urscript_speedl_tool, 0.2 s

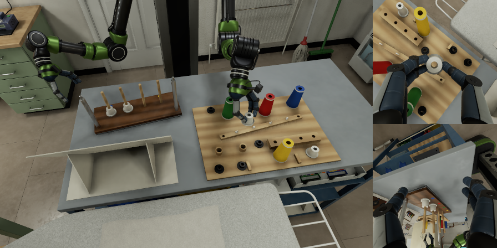R -569 718 757, 41 91 -6, 12 0 99, 110, tips 0 -65 146, 12 62 147, -12 63 147. L 202 634 510, 34 86 -37, -74 0 -68, 24, tips 0 20 145, 12 -20 147, -12 -21 147. Base. Camera 813, -3 80 60, 100 4 0

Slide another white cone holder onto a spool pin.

speedl(in_tool([0.000, 0.000, 0.000, 0.00, 0.00, 0.00]), a=5) # right
rq_move(32) # right
set_thumb([0.000, 0.000, 0.000]) # right
set_index([0.000, 0.000, 0.000]) # right
set_middle([0.000, 0.000, 0.000]) # right
speedl(in_tool([-0.129, -0.050, -0.122, -0.09, -0.01, 0.15]), a=5) # left
rq_move(236) # left
set_thumb([0.000, 0.000, 0.000]) # left
set_index([0.000, 0.000, 0.000]) # left
set_middle([0.000, 0.000, 0.000]) # left
set_base([0.000, 0.000, 0.00])
